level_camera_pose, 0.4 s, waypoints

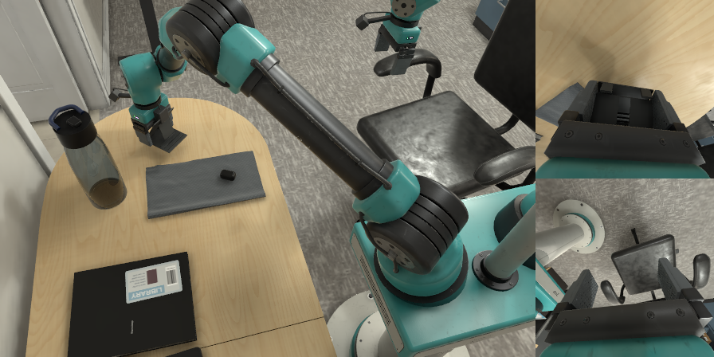R 317 642 909, -8 100 -2, -24 0 97, 94. L -305 802 805, 0 100 0, 51 0 86, 77. Camera 862, 0 78 62, 100 0 0
R579661477492600498476500597094 L424700451500600500551500586077

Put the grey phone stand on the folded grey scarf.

R579661477492600498476501597094 L433701431500600500551500586072
